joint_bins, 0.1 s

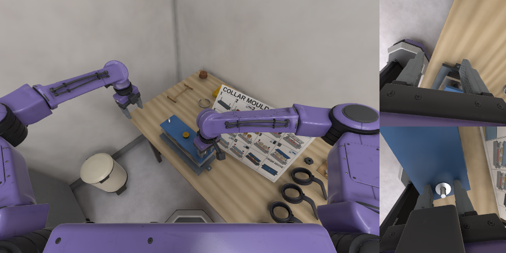R joints 92 34 74 116 -68 -91 74, 400 -65 931, 0 0 -100, 58 -82 0, 40. L joints 101 43 68 80 -51 -92 -62, 587 264 982, 0 0 -100, 83 -55 0, 66. Torso joints 807. Base. Head 0 55. Camera 123 0 1513, 57 0 -82, 0 -100 0

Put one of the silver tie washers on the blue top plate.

134 130 130 130 136 124 123 109 128 128 128 128 128 128 128 179 128 128 128 128 128 128
